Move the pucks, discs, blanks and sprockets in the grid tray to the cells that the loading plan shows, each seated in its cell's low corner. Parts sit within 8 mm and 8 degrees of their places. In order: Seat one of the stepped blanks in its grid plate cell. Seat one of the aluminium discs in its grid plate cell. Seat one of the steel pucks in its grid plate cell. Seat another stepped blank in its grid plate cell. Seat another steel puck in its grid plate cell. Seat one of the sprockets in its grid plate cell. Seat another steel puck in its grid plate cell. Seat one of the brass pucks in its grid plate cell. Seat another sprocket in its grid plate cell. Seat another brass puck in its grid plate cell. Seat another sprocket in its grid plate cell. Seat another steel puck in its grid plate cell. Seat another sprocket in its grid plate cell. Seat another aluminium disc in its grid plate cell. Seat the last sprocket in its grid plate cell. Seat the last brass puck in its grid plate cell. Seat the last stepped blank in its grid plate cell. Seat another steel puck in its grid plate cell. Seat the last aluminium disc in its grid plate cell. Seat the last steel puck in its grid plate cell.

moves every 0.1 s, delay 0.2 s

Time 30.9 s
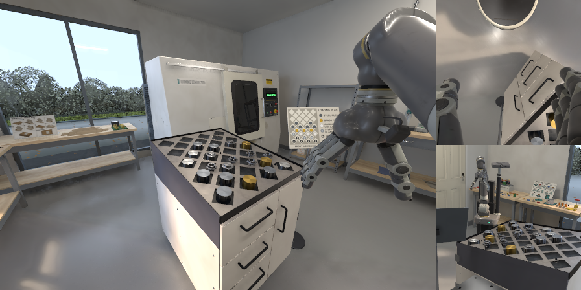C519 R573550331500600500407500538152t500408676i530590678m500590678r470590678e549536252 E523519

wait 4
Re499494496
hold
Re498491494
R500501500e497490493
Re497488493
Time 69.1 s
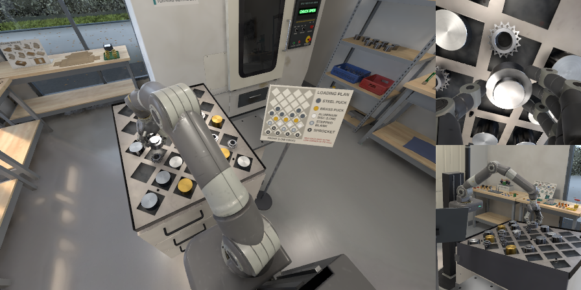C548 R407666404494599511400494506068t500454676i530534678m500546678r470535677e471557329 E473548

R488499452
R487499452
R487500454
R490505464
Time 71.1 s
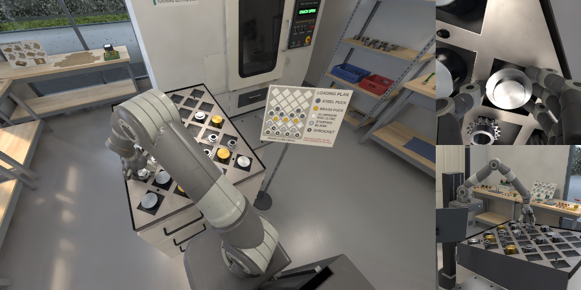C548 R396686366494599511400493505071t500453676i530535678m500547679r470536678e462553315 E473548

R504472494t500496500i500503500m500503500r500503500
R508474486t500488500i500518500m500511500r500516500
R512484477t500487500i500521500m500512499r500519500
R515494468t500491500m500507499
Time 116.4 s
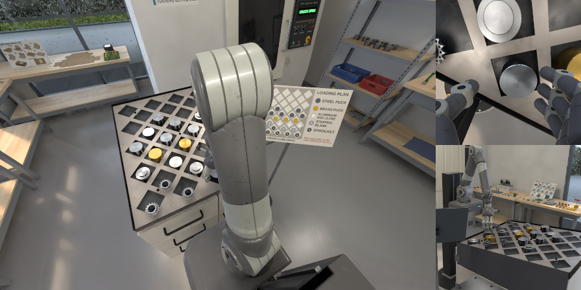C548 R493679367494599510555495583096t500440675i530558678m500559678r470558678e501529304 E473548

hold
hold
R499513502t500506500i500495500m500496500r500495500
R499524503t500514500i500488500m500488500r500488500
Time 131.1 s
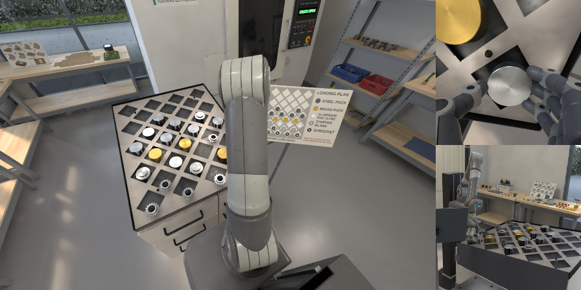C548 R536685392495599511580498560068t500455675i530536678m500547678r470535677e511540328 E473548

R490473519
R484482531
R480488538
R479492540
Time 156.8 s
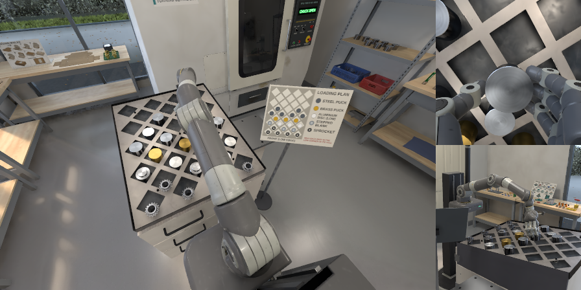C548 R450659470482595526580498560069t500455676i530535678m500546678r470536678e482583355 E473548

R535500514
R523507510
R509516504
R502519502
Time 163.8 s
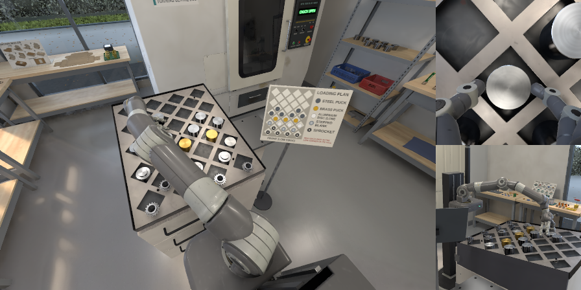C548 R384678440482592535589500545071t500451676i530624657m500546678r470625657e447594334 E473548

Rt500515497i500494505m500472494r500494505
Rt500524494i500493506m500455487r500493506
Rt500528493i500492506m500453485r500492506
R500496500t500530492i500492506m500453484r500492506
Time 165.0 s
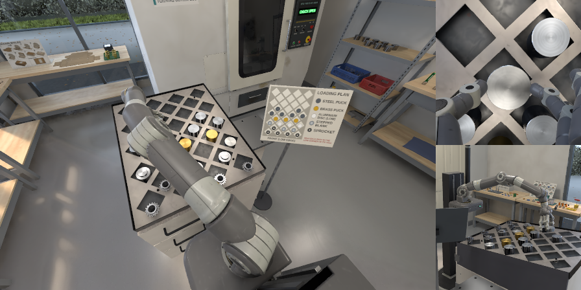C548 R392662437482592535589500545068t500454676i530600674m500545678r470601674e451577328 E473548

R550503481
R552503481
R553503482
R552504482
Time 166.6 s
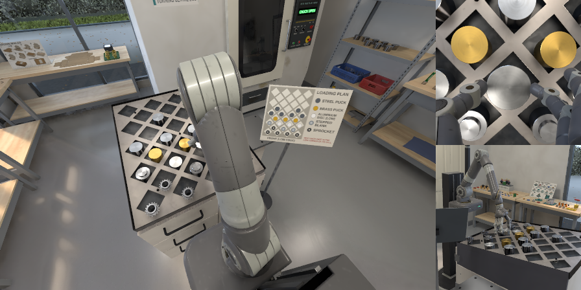C548 R475672408482592535589500545068t500454676i530596676m500545678r470596675e493536315 E473548

R499512501
hold
hold
R500498500
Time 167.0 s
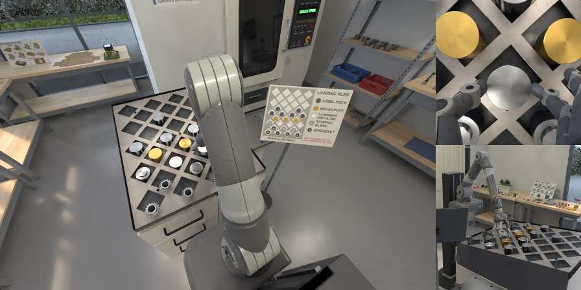C548 R476679408483592535589500545068t500454676i530596676m500545678r470596676e495539321 E473548

hold
hold
hold
R500498500
hold
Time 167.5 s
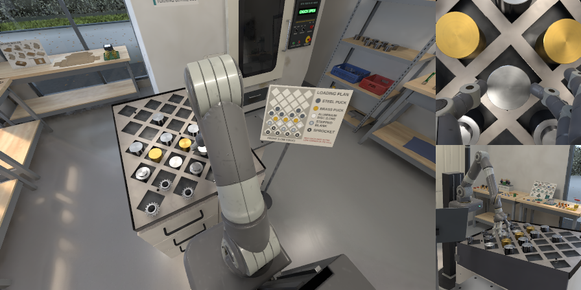C548 R476679408483592535589500545068t500454676i530596676m500545678r470596676e495539321 E473548

hold
Rt500529493i500505498m500452484r500505498
Ri500516491r500516491
Ri500516491r500516491
Ri500516490r500516490
Ri500515489r500515489
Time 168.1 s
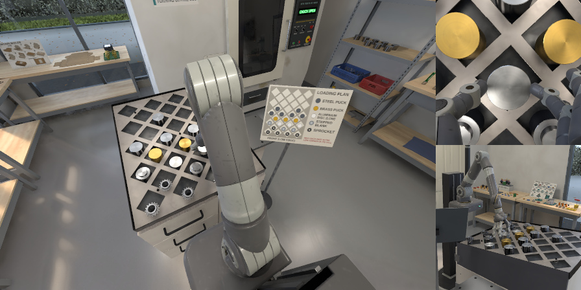C548 R476679408483592535589500545068t500454676i530602673m500545678r470602673e495539321 E473548

Ri500514489r500513489
hold
hold
hold
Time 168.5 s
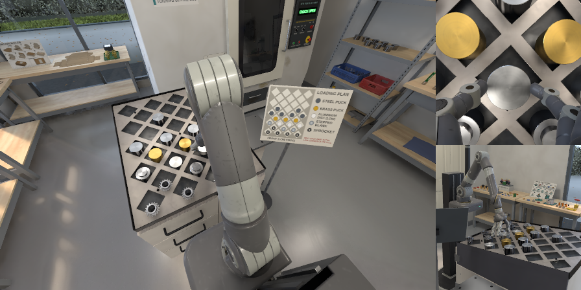C548 R476679408483592535589500545068t500454676i530622659m500545678r470622659e495539321 E473548

hold
hold
hold
R501499499
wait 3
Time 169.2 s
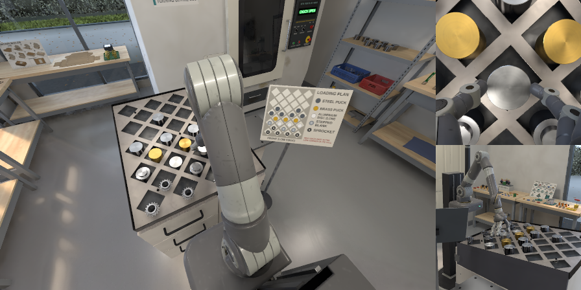C548 R476679408483592535589500545068t500454676i530626656m500545678r470626655e495539321 E473548

R500508500
R501516500
R503516498
R503509495
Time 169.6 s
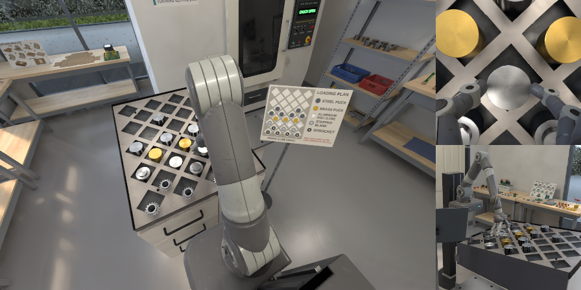C548 R477683408483592535589500545068t500454676i530626656m500545678r470626655e496541324 E473548

R502505495
R501504497
hold
hold
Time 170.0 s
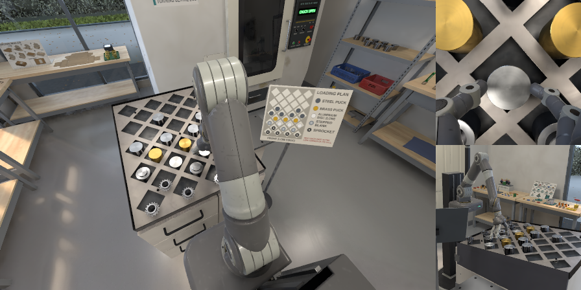C548 R477686407483592535589500545068t500454676i530626656m500545678r470626655e499541327 E473548

hold
hold
Rt500522495m500463490
Rt500508499m500487498
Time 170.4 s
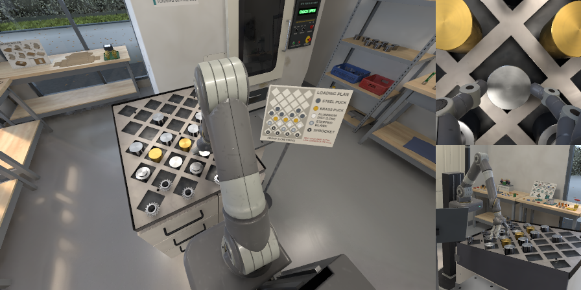C548 R477687407482592535589500545068t500454676i530626656m500545678r470626655e499542327 E473548

Rt500499500m500501500
R501495498t500498500m500502500
R502482497t500497500m500503500
R500470497t500496500m500503500
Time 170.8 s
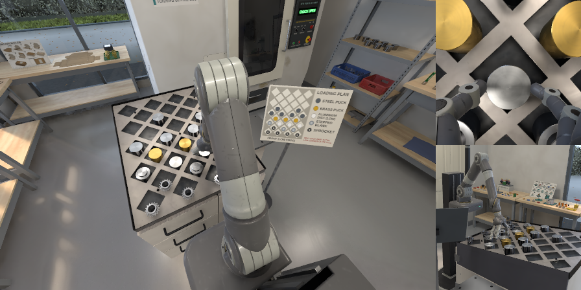C548 R477686406483592535589500545072t500452676i530626656m500547678r470626655e499541326 E473548

R490470504501499500500t500493500i500499501m500506500r500499501
R480478514502498500500
R469486524502498501500
R462490530503498501500
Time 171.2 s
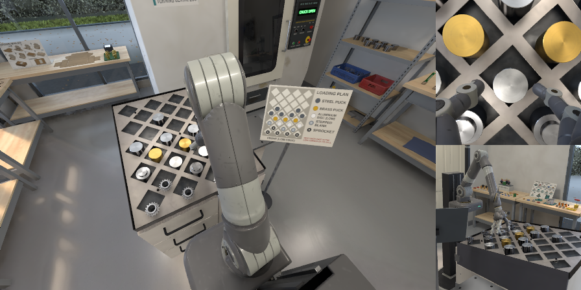C548 R473674409482591536589500546082t500447676i530626656m500552678r470625656e494537318 E473548

R459493531504497501500
R459494531504497502500
R460494531504498502500
R459494531504498502500
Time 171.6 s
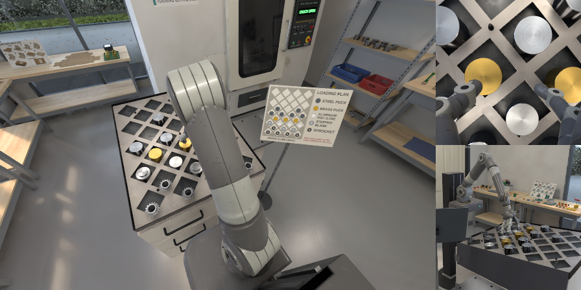C548 R458671420479590539587499549085t500445676i530625657m500553678r470625656e487541321 E473548

R458495531504497502500
R459495532505497503500
R460494532505498503500
R460494531504498502500
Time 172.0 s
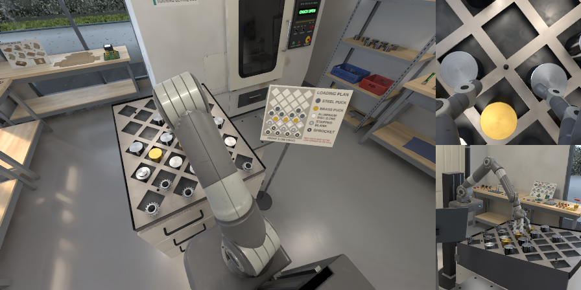C548 R437668436474586543585499553085t500445676i530625657m500553678r470625656e476552328 E473548

R459494531504497502500
R459495532505497503500
R461495532505498503500
R460494532504498503500
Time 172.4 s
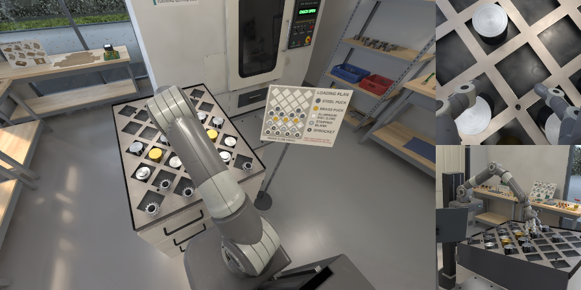C548 R419665450470583547583498556085t500445676i530625657m500553678r470625656e467564334 E473548

R459494532504497503500
R462496532505498503500
R470501526504499503500
R479505517503498502500
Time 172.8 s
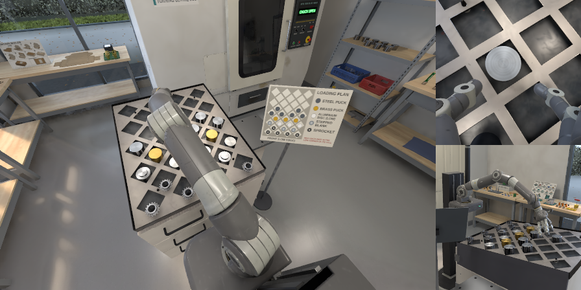C548 R403663462466580549581498559085t500445676i530625657m500553678r470625656e462576340 E473548

R490504510
hold
hold
hold
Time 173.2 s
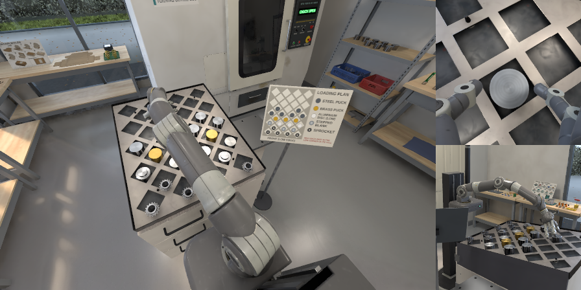C548 R395665469464578551580497560085t500445676i530625657m500553678r470625656e460591346 E473548

R500511502
R500521503
R500522503
R499515502
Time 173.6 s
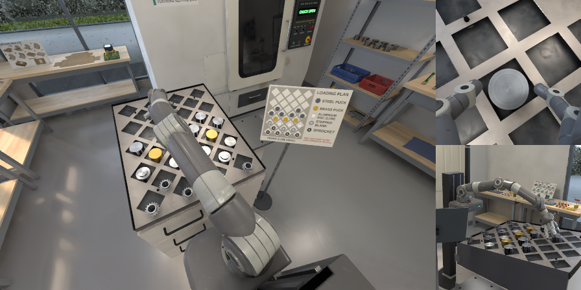C548 R395668469464578551580498560085t500445676i530625657m500553678r470625656e460591346 E473548

R500507500
R500502500
hold
hold
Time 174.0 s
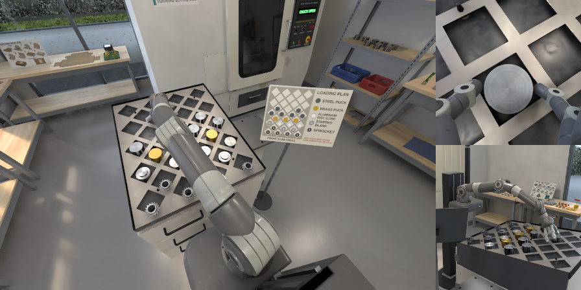C548 R395674470464578551580498560085t500445676i530625657m500553678r470625656e460596348 E473548

Rt500505500m500496500
Rt500512500m500488500
Rt500512500m500488500
Rt500512500m500488500
Rt500504500i500499501m500492499r500499501
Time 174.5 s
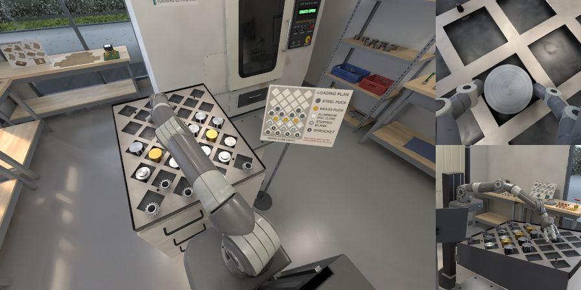C548 R395674470464578551580498560072t500451676i530625657m500547678r470625656e460596348 E473548

Rt500515498i500496504m500474495r500496504
Rt500526494i500492506m500459488r500493506
Rt500530492i500491507m500455485r500493506
Rt500532492i500492506m500454485r500492506
R500498500i500492506r500492506
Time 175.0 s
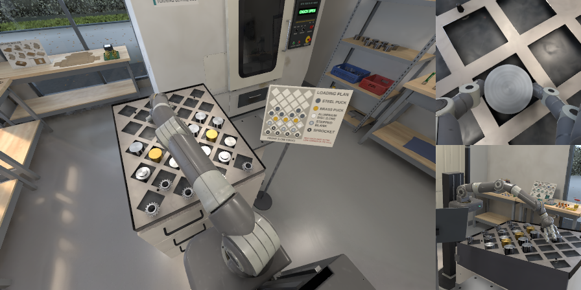C548 R395673470464578551580498560068t500453676i530621660m500545678r470622660e460596348 E473548

R500495500t500531492i500492505r500492506
R501489500i500492505r500492505
R500481500i500492505r500492505
R500469500i500492505r500492505
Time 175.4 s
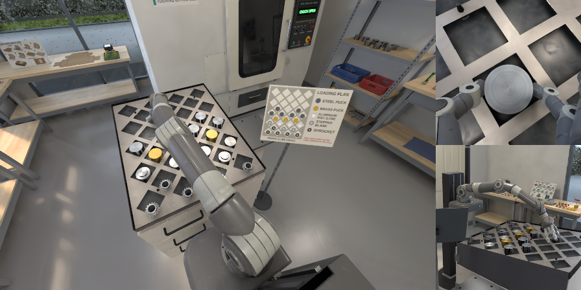C548 R395673470464578551580498560068t500454676i530610668m500545678r470612667e460596347 E473548

R500460497i500492505r500492505
R499459483i500494503r500493504
R495469469
R490481457
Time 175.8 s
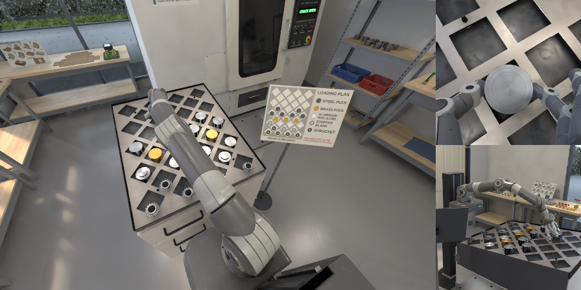C548 R395663469464578551580498560068t500454676i530600675m500545678r470601674e461588344 E473548

R488493451i500498500r500498500
R487498449
R488500451i500498501r500498501
R491504461
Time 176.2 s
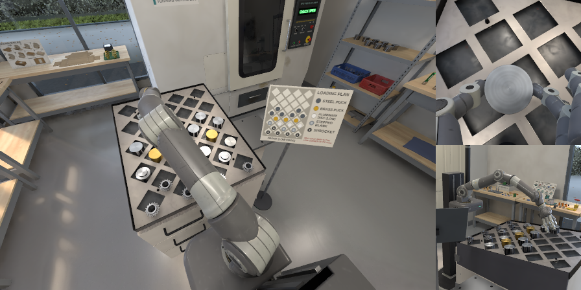C548 R391659453464578551580498560068t500454676i530596676m500545678r470597675e458574333 E473548

R494510474
R497517489
R499520498
R501511500
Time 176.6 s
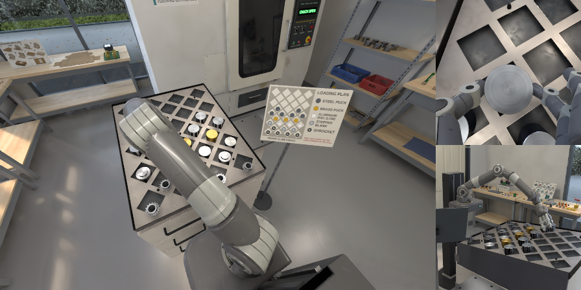C548 R386663437464578551580498560068t500454676i530595676m500545678r470596676e454567323 E473548

R502498499
hold
hold
hold
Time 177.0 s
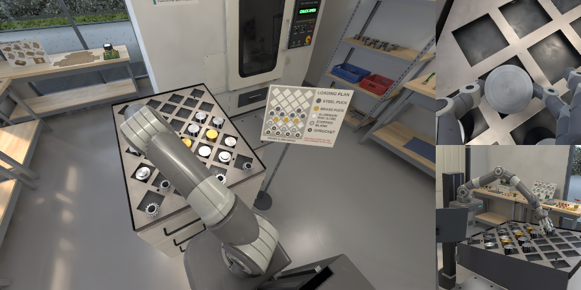C548 R386670437464578551580498560068t500454676i530594677m500545678r470595676e453570324 E473548

hold
hold
R502493498
hold
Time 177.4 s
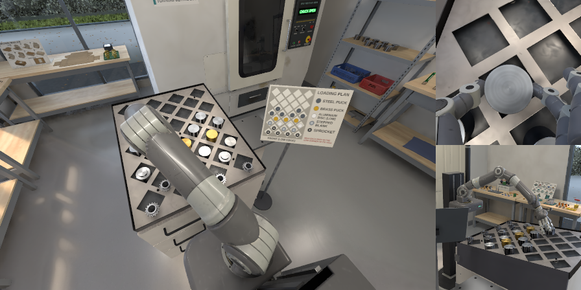C548 R386670437464578551580498560068t500454676i530594677m500545678r470595676e453570324 E473548

hold
hold
Ri500516491r500515492
Rr500516491
Ri500516490r500516490
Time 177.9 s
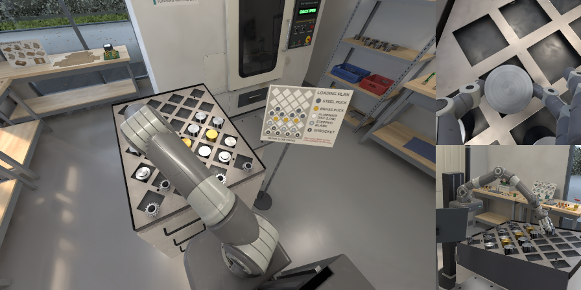C548 R386670437464578551580498560068t500454676i530595676m500545678r470596676e453570324 E473548

Ri500515489r500514489
Ri500514490r500514489
Ri500510492r500512490
Ri500507494
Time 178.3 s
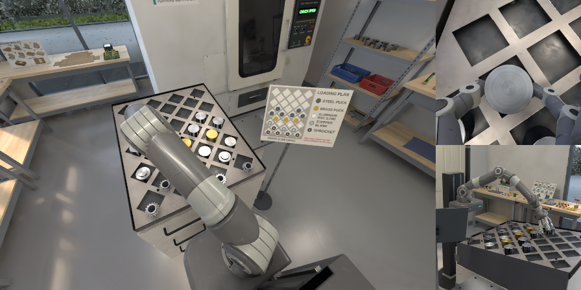C548 R386670437464578551580498560068t500454676i530619661m500545678r470619661e453570324 E473548

hold
hold
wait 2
R502493498
hold
